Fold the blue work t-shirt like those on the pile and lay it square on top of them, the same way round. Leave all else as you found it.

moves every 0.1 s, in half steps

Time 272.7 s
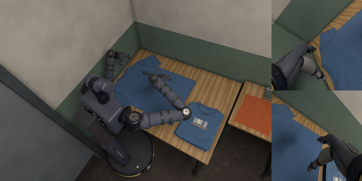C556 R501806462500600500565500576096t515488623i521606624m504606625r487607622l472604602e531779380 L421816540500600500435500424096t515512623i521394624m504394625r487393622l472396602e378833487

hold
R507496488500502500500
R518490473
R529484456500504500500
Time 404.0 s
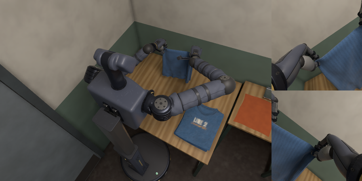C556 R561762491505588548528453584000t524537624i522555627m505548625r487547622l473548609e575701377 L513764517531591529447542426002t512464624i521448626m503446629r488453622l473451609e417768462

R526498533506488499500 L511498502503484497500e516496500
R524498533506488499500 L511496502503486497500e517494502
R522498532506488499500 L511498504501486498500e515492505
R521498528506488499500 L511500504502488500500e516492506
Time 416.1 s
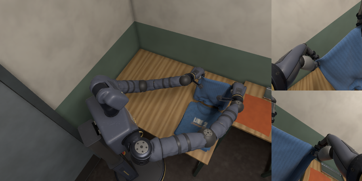C556 R618780421518581557538441572000t524537624i522555627m505548625r487547622l473548609e547736324 L574782452537589526438545435002t512464624i521448626m504445629r488453621l473451609e464774437

hold
hold
hold
hold
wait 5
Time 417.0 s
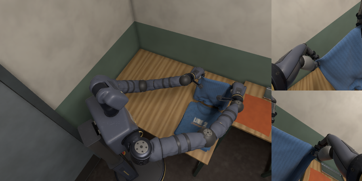C556 R618780421518581557538441572000t524537624i522555627m505548625r487547622l473548609e547735324 L574782452537589526438545435002t512464624i521448626m504445629r488453621l473451609e464773437

R500492500 L500492498
R498484499 L500486498
R497478497 L499478496
R497478495 L497476495502498500500
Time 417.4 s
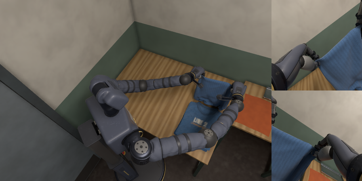C556 R618777421518581557538441572000t524537624i522555627m505548625r487547622l473548609e547733322 L574780451537589526438545435002t512464624i521448626m504445629r488453621l473451609e464773437

R496476493 L494476493
R496478491 L494478493
R493480489 L493482489
R492484485500500498500 L490486486
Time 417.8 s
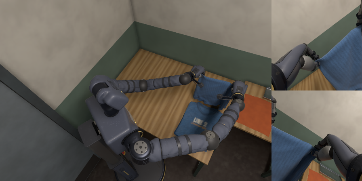C556 R617772419518581557538441572000t524537624i522555627m505548625r487547622l473548609e549730318 L573775450537589527439546435002t512464624i521448626m504445629r488453621l473451609e465772437

R490490486 L490490486
R492492485 L491492488
hold
R498498499 L497498497
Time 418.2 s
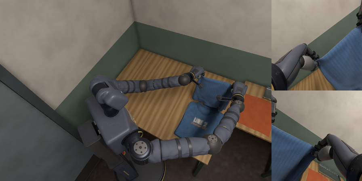C556 R615771417518580556537441572000t524537624i522555627m505548625r487547622l473548609e549728314 L571773447537589528439546435002t512464624i521448626m504445629r488453621l473451609e465773436

hold
hold
L500500500
hold
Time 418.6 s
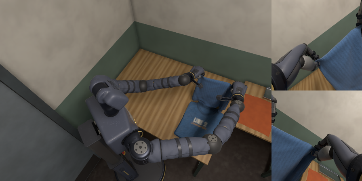C556 R615771417518581556537441572000t524537624i522555627m505548625r487547622l473548609e549728314 L571774447537589527439546435002t512464624i521448626m504445629r488453621l473451609e465773436

hold
hold
hold
hold
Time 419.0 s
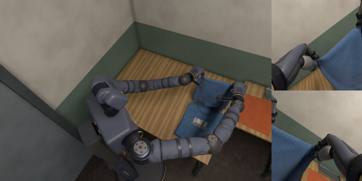C556 R615771417518581556537441572000t524537624i522555627m505548625r487547622l473548609e549728314 L572774447537589527439546435002t512464624i521448626m504445629r488453621l473451609e465773436

hold
hold
hold
hold
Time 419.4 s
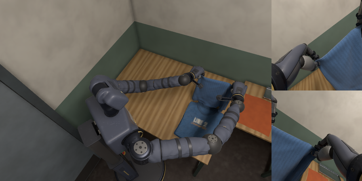C556 R615771417518581556537441572000t524537624i522555627m505548625r487547622l473548609e549728314 L572773447537589527439546435002t512464624i521448626m504445629r488453621l473451609e465773436

hold
hold
hold
R503500503502500500500 L501500504
R506500509 L507500511
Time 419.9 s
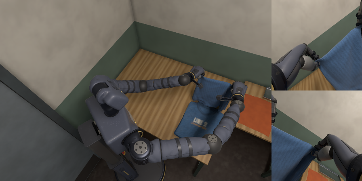C556 R616771417518580557537441572000t524537624i522555627m505548625r487547622l473548609e549728314 L572774447537589527439546435002t512464624i521448626m504445629r488453621l473451609e465773436

R510500516504500499500 L510498516500500498500
R513498520 L511498520
R513500522504500499500 L511500522501500498500
R513498520505500497500 L513498522
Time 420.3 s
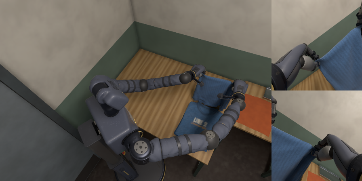C556 R618771421518579559536439570000t524537624i522555627m505548625r487547622l473548609e548731321 L574774451538588528439546435002t512463624i521448626m504445629r488453621l473451609e466771437

R510500516 L510498518
R509500510 L507498511
R503498505502502500500 L503500505
R500498502 L500498502
